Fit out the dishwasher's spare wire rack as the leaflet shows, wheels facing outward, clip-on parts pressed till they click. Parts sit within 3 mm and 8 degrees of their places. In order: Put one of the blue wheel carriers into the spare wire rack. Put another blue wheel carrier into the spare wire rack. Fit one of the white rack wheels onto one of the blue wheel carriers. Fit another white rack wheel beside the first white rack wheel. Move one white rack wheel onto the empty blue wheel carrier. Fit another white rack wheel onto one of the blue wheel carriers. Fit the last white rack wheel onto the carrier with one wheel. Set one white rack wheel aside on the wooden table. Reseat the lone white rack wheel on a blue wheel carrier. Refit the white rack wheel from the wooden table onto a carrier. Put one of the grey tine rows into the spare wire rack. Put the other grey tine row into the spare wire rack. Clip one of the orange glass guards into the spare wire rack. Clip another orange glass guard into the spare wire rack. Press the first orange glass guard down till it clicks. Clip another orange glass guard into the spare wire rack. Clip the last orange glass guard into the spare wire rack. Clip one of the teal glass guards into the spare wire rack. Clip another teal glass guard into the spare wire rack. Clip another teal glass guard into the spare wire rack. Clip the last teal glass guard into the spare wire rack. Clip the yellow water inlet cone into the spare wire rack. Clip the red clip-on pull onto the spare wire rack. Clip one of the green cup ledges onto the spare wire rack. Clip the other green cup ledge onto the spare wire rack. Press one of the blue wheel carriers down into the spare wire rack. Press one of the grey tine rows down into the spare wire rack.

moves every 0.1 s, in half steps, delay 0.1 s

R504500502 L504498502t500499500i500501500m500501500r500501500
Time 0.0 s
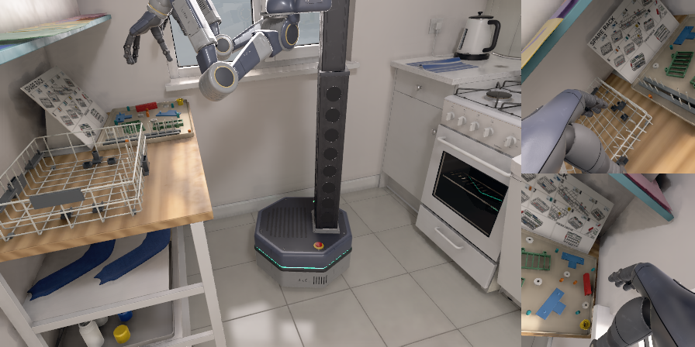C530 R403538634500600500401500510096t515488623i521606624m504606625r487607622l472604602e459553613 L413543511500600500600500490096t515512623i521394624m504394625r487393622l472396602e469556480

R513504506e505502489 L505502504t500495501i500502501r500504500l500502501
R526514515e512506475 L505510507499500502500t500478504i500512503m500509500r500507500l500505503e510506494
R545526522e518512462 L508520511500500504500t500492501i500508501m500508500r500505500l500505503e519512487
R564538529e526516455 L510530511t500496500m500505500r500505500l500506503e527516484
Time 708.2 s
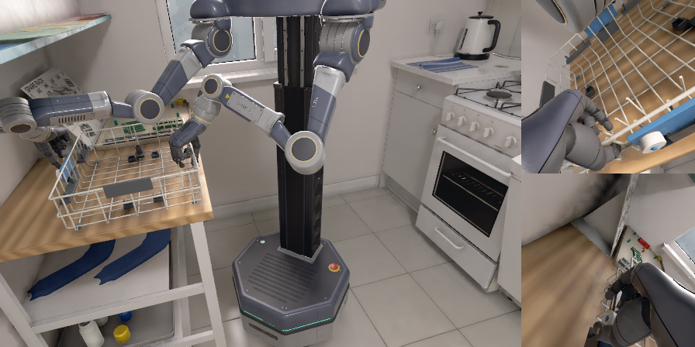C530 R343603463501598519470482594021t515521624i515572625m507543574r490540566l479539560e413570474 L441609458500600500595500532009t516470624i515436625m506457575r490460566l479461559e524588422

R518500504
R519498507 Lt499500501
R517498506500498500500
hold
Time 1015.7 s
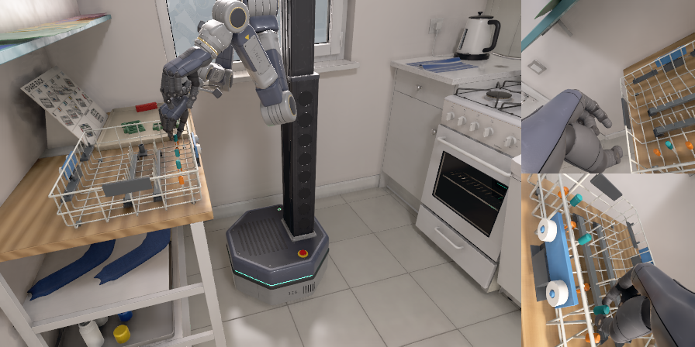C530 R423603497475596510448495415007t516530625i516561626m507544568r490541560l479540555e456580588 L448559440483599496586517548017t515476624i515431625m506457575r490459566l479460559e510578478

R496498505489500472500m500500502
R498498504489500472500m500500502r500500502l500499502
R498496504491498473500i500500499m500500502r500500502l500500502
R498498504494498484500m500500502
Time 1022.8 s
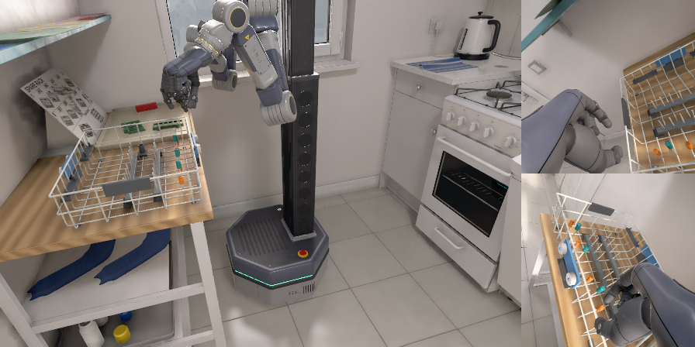C530 R438584515500600499448499414012t515527624i515566625m507543573r490542563l478541557e460583595 L448559440483599496586517548017t515476624i515431625m506457575r490459566l479460559e511578478

R574488573
R563490559r500499502l501499502
R545492544
R524496525l500499501
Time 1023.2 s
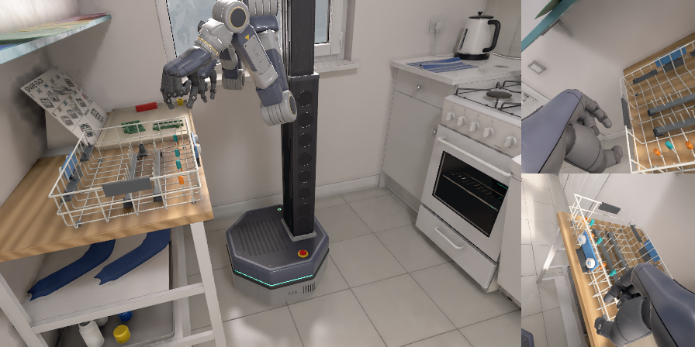C530 R452581528500600499448499414012t515527624i515566625m507543574r490541565l479540559e468585605 L448559440483599496586517548017t515476624i515431625m506457575r490459566l479460559e510578478

R509498509
hold
hold
Rl501500500
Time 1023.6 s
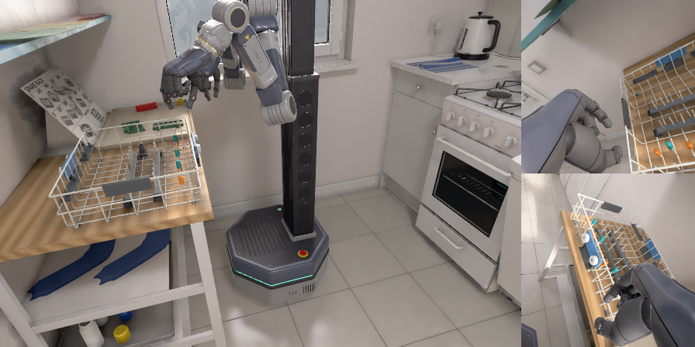C530 R454580530500600500448500414012t515527624i515566625m507543574r490541566l478539560e469585606 L448559440483599496586517548017t515476624i515431625m506457575r490459566l479460559e510578478

hold
R503502504
R503504504
hold
hold
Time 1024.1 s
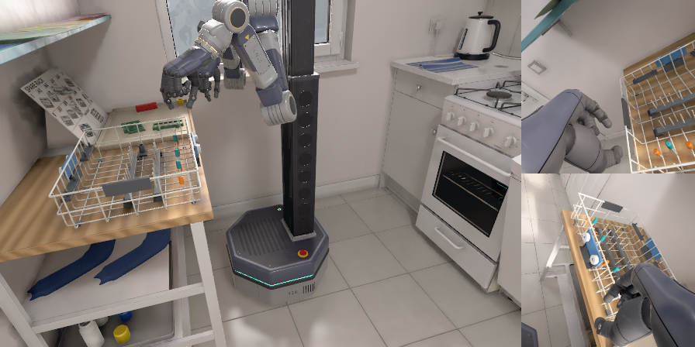C530 R454581530500600500448500414012t515527624i515566625m507543574r490541566l479539560e469585607 L448559440483599496586517548017t515476624i515431625m506457575r490459566l479460559e510578478

hold
R503502504
R507512508503498495500
R518532513509494486500
R530554521514490476500
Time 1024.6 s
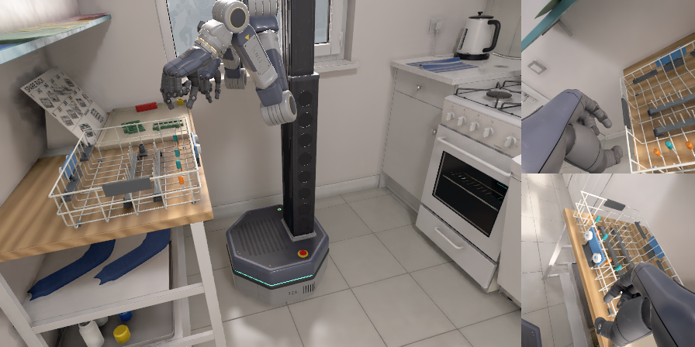C530 R455583531503600502449503414012t515527624i515566625m507543574r490541566l479539560e470585608 L448559440483599496586517548017t515476624i515431625m506457575r490459566l479460559e510578478

R545570531516486463500
R557578539515486454500
R570576545513488446500
R578564546509492440500
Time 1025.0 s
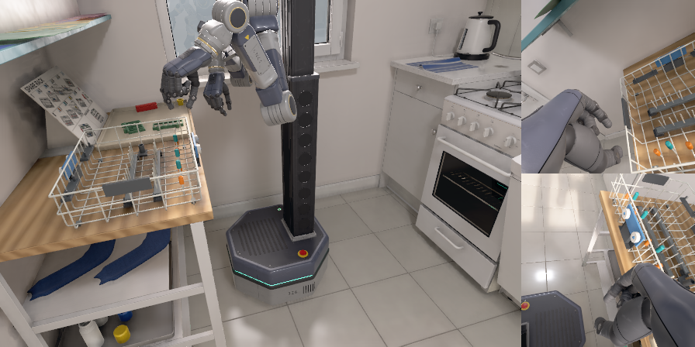C530 R467599538531594515463527411012t515527624i515566625m507543574r490541566l479539560e476585616 L448559440483599496586517548017t515476624i515431625m506457575r490459566l479460559e510578478

R579548543505496438500
R574532536500500440500
R562520528495506446500
R548508521494508457500
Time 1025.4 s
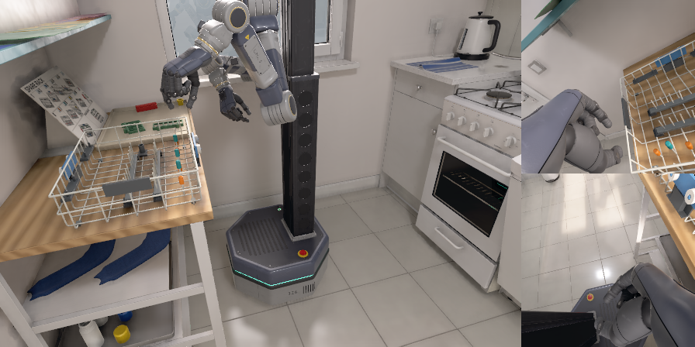C530 R484607547569570518481542411012t515527624i515566625m507543574r490541566l479539560e488582625 L448559440483599496586517548017t515476624i515431625m506457575r490459566l479460559e510578478

R535502515495506469500
R519500507495504482500
R507500503
hold
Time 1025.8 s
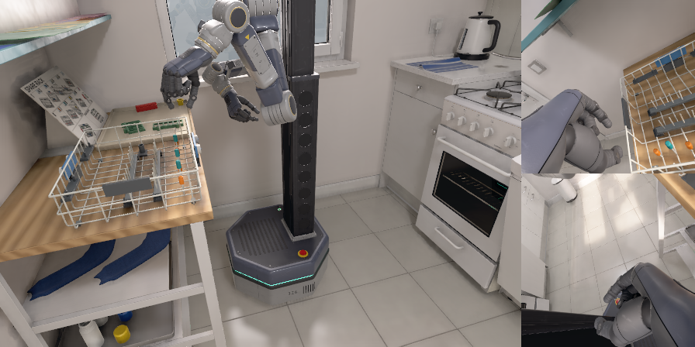C530 R491607549582556512485542410012t515527624i515566625m507543574r490541566l479539560e495579629 L448559440483598496586517548017t515476624i515431625m506457575r490459566l479460559e510578478

hold
R501500503501502498500
R500506504501510494500
R498518508502522486500
R496530513503536479500
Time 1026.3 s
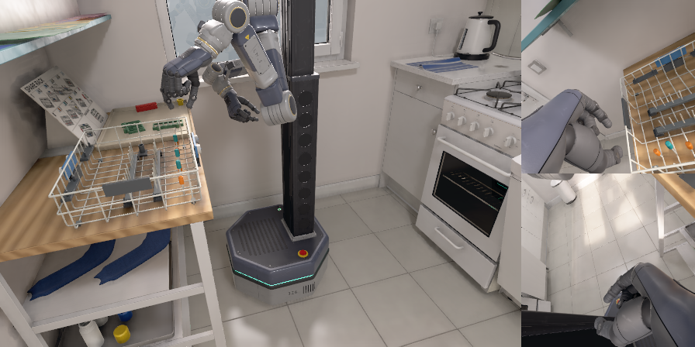C530 R491608549584554510483543411012t515527624i515566625m507543574r490541566l479539560e497579630 L448559440483599496586517548017t515476624i515431625m506457575r490459566l479460559e510578478

R492540521504550473500
R492548530506560469500
R494552535508564469500
R498550541509564471500
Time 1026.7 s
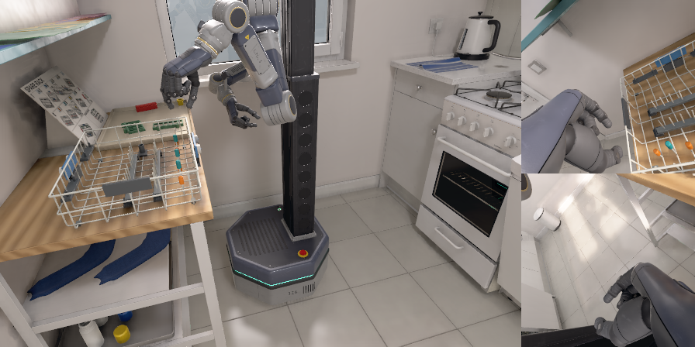C530 R490615551591537480463551422012t515527624i515566625m507543574r490541566l479539560e510571632 L448559440483599496586517548017t515476624i515431625m506457575r490459566l479460559e510578478

R502546543511560477500
R504538538510548483500
R505524527508530488500
R504510515504514495500
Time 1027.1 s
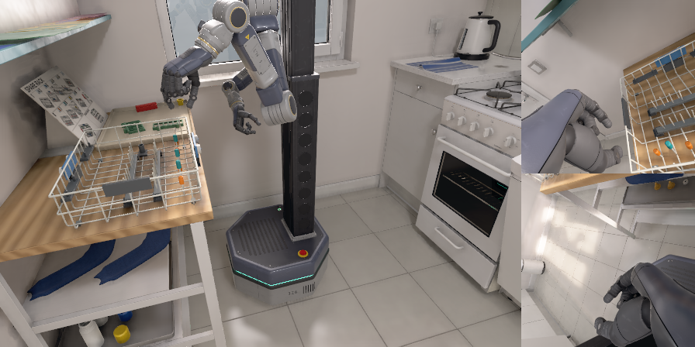C530 R489625558580524445444564447012t515527624i515566625m507543574r490541566l479539560e525561630 L448559440483598496586517548017t515476624i515431625m506457575r490459566l479460559e510578478

R502502505501504498500
hold
hold
hold
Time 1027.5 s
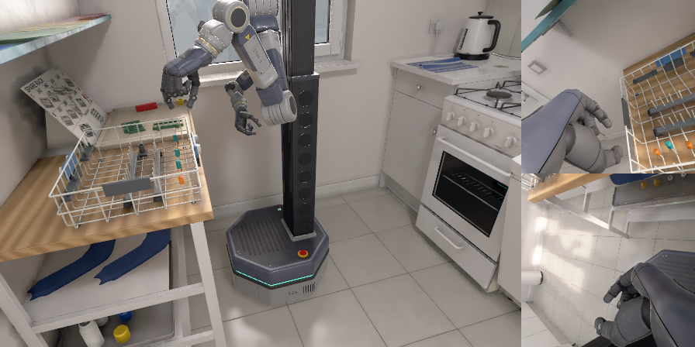C530 R490626560577522440443567452012t515527624i515566625m507543574r490541566l479539560e527559629 L448559440483598496586517548017t515476624i515431625m506457575r490459566l479460559e510578478

hold
R500500500
R498500499
hold
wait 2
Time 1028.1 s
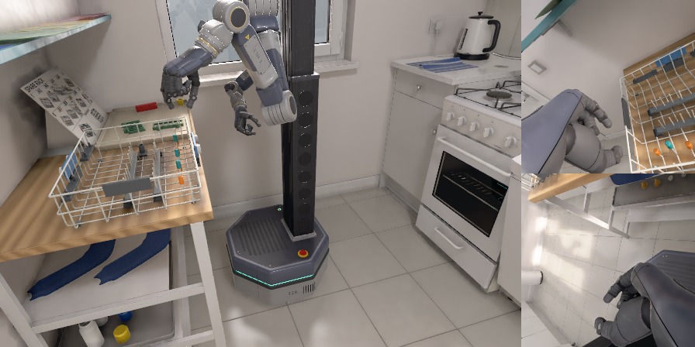C530 R489626560577522440443567452012t515527624i515566625m507543574r490541566l479539560e527559629 L448559440483598496586517548017t515476624i515431625m506457575r490459566l479460559e510578478

B499495494
B496483481
B492469464
B488457449
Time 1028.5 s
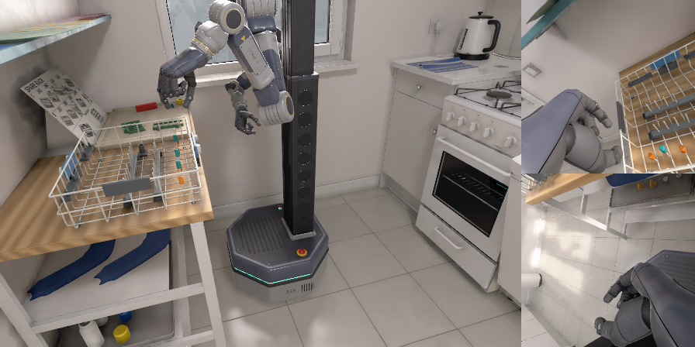C530 R489626564575523437441567455012t515527624i515566625m507543574r490541566l479539560e528559632 L444560445483599497588516545017t515476624i515431625m506457575r490459566l479460559e508578481

B486449441
B486448440
B487453446
B490464457
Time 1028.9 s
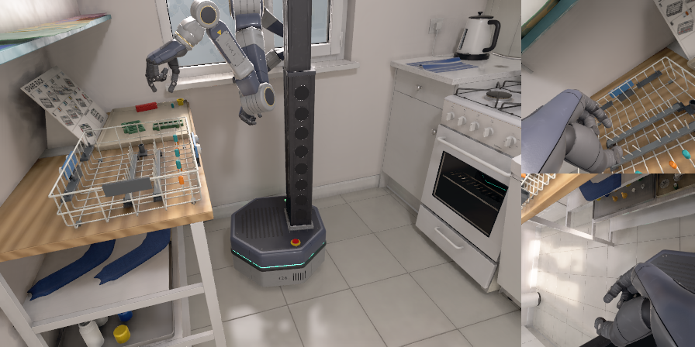C530 R491626591563522425434567465012t515527624i515566625m507543574r490541566l479539560e541559648 L425558484483599499594517529017t515476624i515431625m506457575r490459566l479460559e496578503

B494479474
hold
hold
hold
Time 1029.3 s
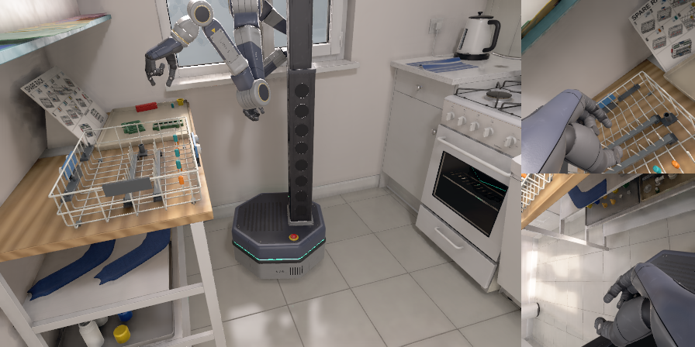C530 R493626600557522421432567469012t515527624i515566625m507543574r490541566l479539560e548559656 L421558496483598500596517523017t515476624i515431625m506457575r490459566l479460559e491578515

hold
hold
hold
hold
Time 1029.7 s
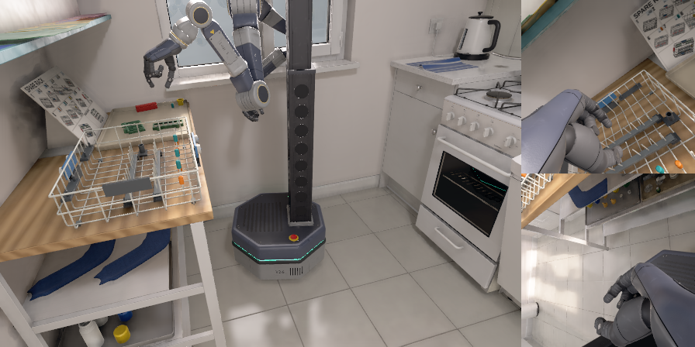C530 R493626599558522421432567469012t515527624i515566625m507543574r490541566l479539560e548559656 L421559495483598501596517523017t515476624i515431625m506457575r490459566l479460559e491578514

hold
hold
hold
L496504522
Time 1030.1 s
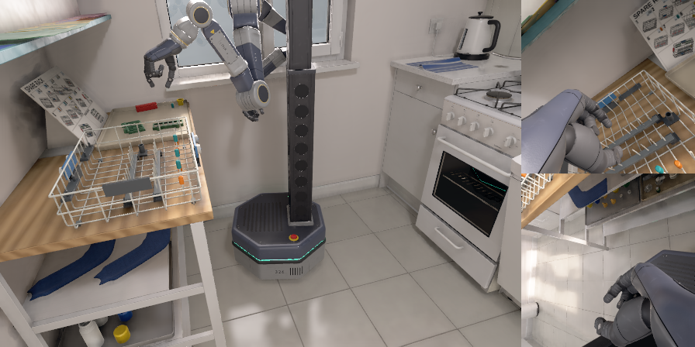C530 R493626599558522421432567469012t515527624i515566625m507543574r490541566l479539560e548559656 L421559495483598501596517523017t515476624i515431625m506457575r490459566l479460559e491578515

L491510547501502498500i500499500
L483518572502504496500t500496500i500503500m500500499r500500499l500500499
L479522590502504496500t500499500i500501500m500499500l500501500
L477526598504504497500t500497500i500503500m500500499
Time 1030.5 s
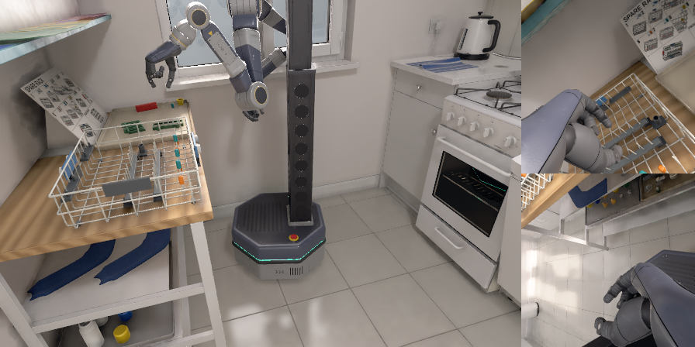C530 R493626599558522421432567469012t515527624i515566625m507543574r490541566l479539560e548559656 L418562506484599502597515521015t515474624i515432625m506457574r490459566l479461559e490580519

L478528601504504497500t500501500i500499500m500500501
L477526602504506497500t500496499i500503499m500500499l500500499
L476524600504506497500t500501500i500499500m500500501r500500501l500499500
L477524598504504497500t500496500i500504500m500500499r500500499l500499499e498504519
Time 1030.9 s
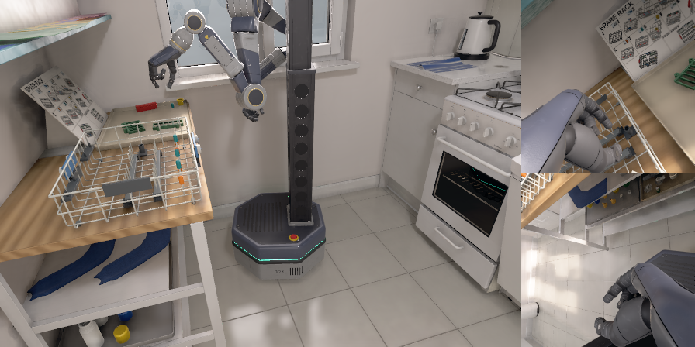C530 R493626599558522421432567469012t515527624i515566625m507543574r490541566l479539560e548559656 L413568529487599505598512518012t515472624i515434625m506456574r490459565l479461559e488584531

L476524595504504497500t500501501i500500501m500500501r500500501l500500501e494500504
L477526593504504497500t500497500i500502500m500500499r500500499l500501500e488500501
L478528596504506495500t500502500i500499500m500500501r500500501l500500501e483498498
L478526596t500501500e473494487
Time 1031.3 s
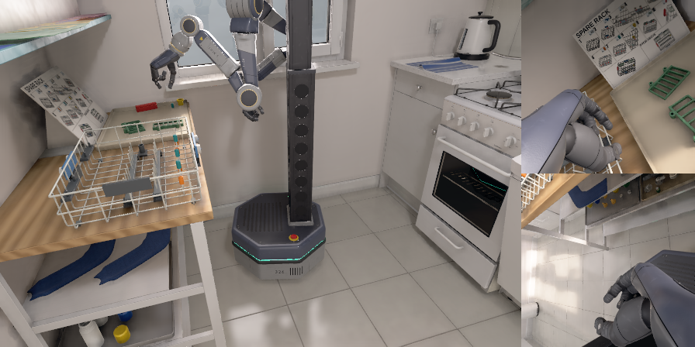C530 R493626599558522421432567469012t515527624i515566625m507543574r490541566l479539560e548559656 L408574549490599508598509516011t515471624i515435625m506456574r490459566l479461559e487584533

L479526594502504496500
L476524595504506497500
L472522595504506497500
L471522597504504497500
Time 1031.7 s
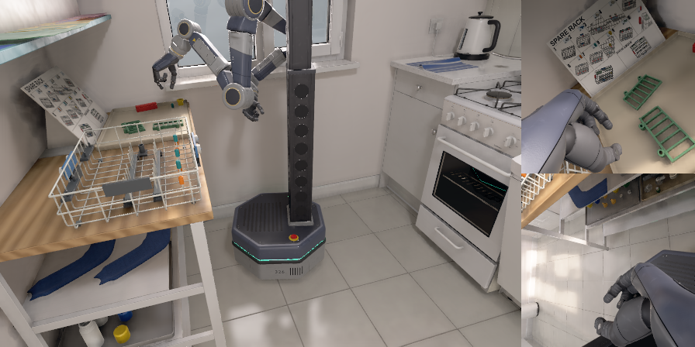C530 R493626599558522421432567469012t515527624i515566625m507543574r490541566l479539560e548559656 L403579571493599509599506512012t515472624i515434625m506456575r490459566l479461560e477582529

L472522600504504497500
L475524599504506497500e424476515
L476524597504506497500e429476523
L476524597504506497500e434476535
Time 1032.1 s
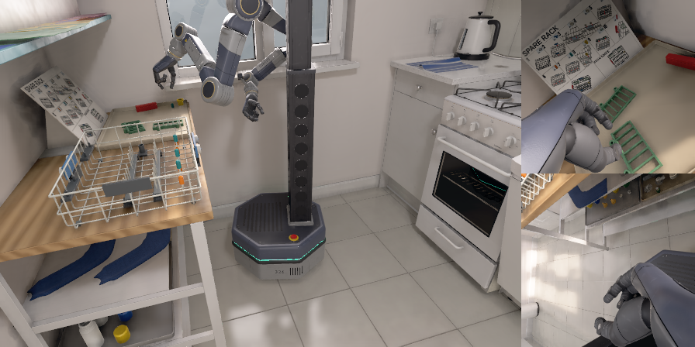C530 R493626599558522421432567469012t515527624i515566625m507543574r490541566l479539560e548559656 L397585592496599511600503508012t515472624i515434625m506456575r490459566l479461560e459577530

L477522598e441474545
L479520599503504499500e447472550
L480522597504506497500e452472554
L479530594e460474556
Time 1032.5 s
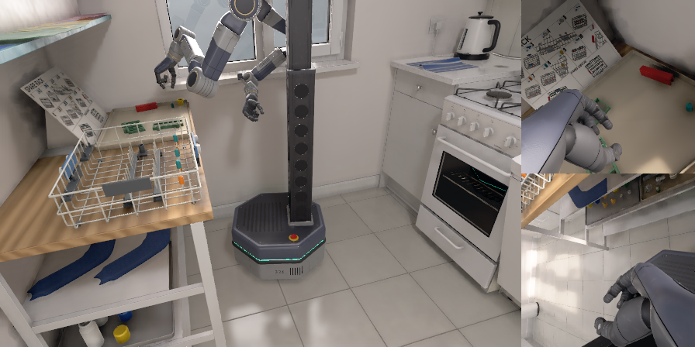C530 R493626599558522421432567469012t515527624i515566625m507543574r490541566l479539560e548559656 L392590614498599512600501505012t515472624i515434625m506456575r490459566l479461560e446571539

L475540593503502499500
L475548588
L475554584
L476560577
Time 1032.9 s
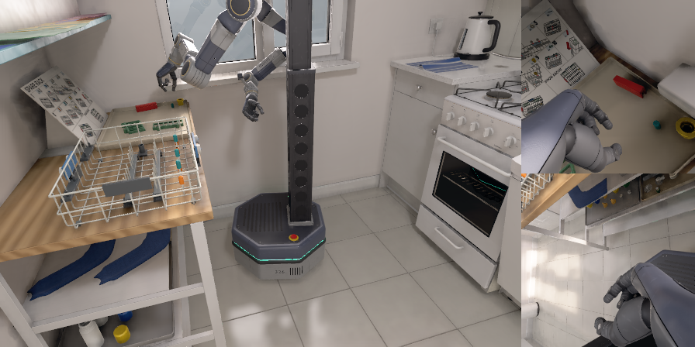C530 R493626599558522421432567469012t515527624i515566625m507543574r490541566l479539560e548559656 L386599634500599513600500503012t515472624i515434625m506456575r490459566l479461560e438566553

L479562567
L486554549
L492542531
L496524513
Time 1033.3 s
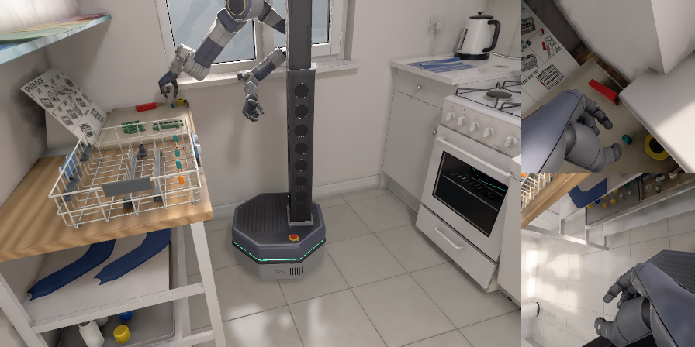C530 R493626599558522421432567469012t515527624i515566625m507543574r490541566l479539560e548559656 L382612648500599513600500503012t515472624i515434625m506456575r490459566l479461560e437561567

hold
L500500496
hold
hold
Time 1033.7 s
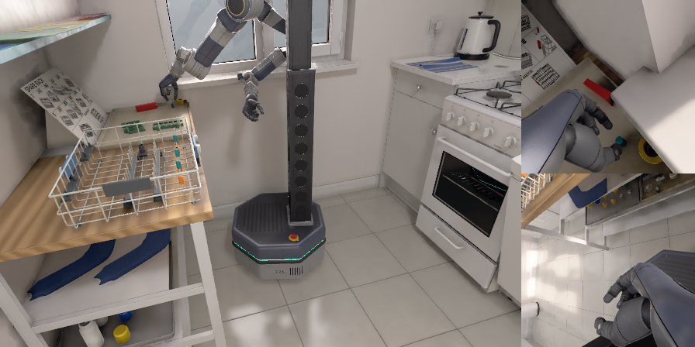C530 R493626599558522421432567469012t515527624i515566625m507543574r490541566l479539560e548559656 L382614649499599514600500503012t515472624i515434625m506456575r490459566l479461560e437560569

hold
hold
L502498496
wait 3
L502510501
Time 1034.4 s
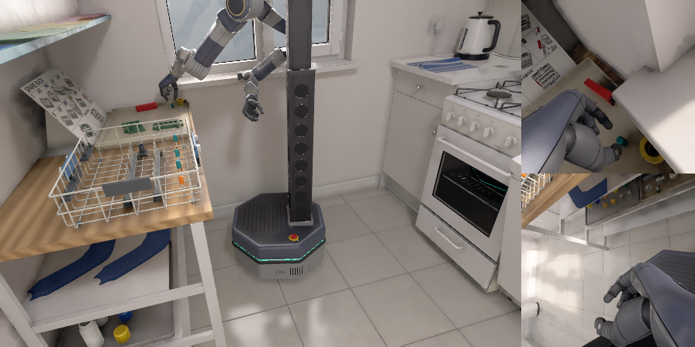C530 R493626599558522421432567469012t515527624i515566625m507543574r490541566l479539560e548559656 L382614649499599514600500503012t515472624i515434625m506456575r490459566l479461560e437561569

L503520504
L504526502
L503526499
L502522496
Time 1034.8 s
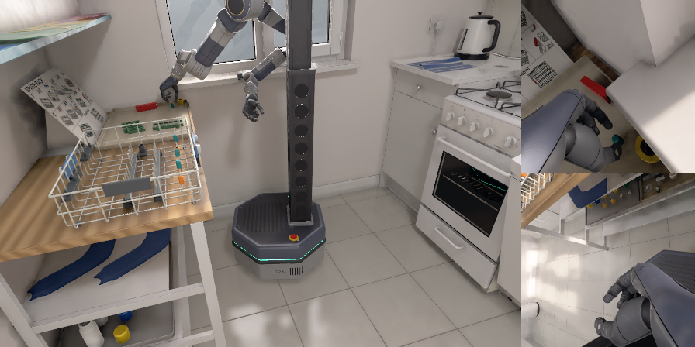C530 R493626599558522421432567469012t515527624i515566625m507543574r490541566l479539560e548559656 L382618649500599513600500503012t515472624i515434625m506456575r490459566l479461560e438561570

L502514496
L501508498
hold
hold
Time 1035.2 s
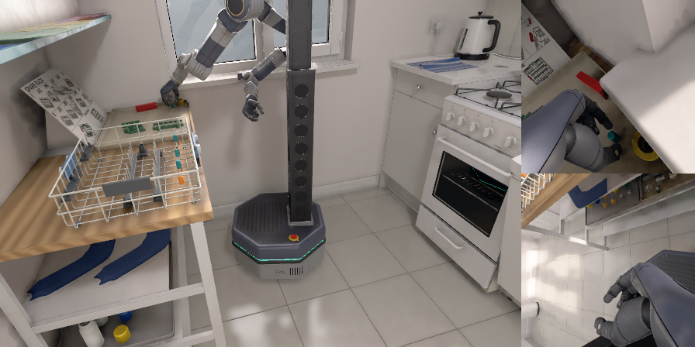C530 R493626599558522421432567469012t515527624i515566625m507543574r490541566l479539560e548559656 L382622649500599514600500503012t515472624i515434625m506456575r490459566l479461560e439561570

hold
L503496499t500498500i500501500m500500499
Lt500495499i500504499m500500497r500500498l500500498
Lt500495500i500504500m500500499r500501500l500501500
Lm500500501
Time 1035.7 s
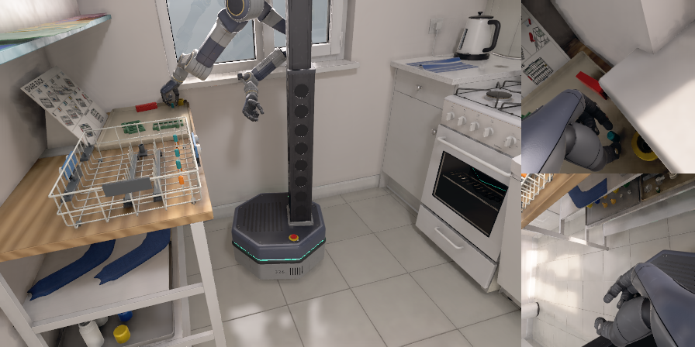C530 R493626599558522421432567469012t515527624i515566625m507543574r490541566l479539560e548559656 L382621649499599514600500503008t515469624i515436625m506456573r490459565l479461559e439561570

Lt500498501i500502501r500500501l500500501
Lt500497500i501504500
Lt500496500i501505500
Lt500495500i501505500
